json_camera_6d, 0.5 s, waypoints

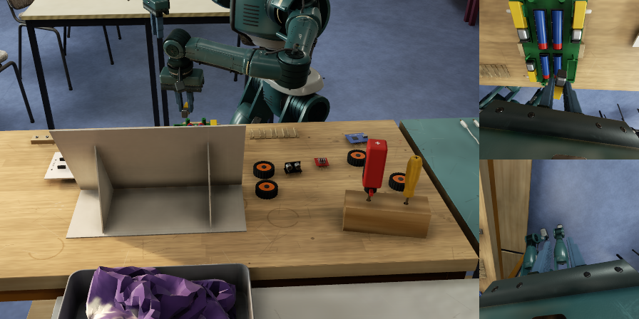R -276 -429 1871, 0 85 53, -50 -46 73, 30. L -152 -149 1569, 4 72 70, -99 -8 14, 18. Base. Camera 844, 0 -84 -54
{"right": {"position": [-0.276, -0.429, 1.871], "rotation": [-0.865, 0.271, -0.423, -0.502, -0.460, 0.732], "gripper": 0.030}, "left": {"position": [-0.152, -0.149, 1.569], "rotation": [-0.155, 0.693, -0.704, -0.987, -0.082, 0.136], "gripper": 0.018}, "base": [0.000, 0.000, 0.000]}

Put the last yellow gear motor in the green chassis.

{"right": {"position": [-0.276, -0.429, 1.872], "rotation": [-0.865, 0.271, -0.422, -0.502, -0.460, 0.733], "gripper": 0.030}, "left": {"position": [-0.181, -0.132, 1.595], "rotation": [0.051, 0.699, -0.714, -0.999, 0.030, -0.041], "gripper": 0.012}, "base": [0.000, 0.000, 0.000]}
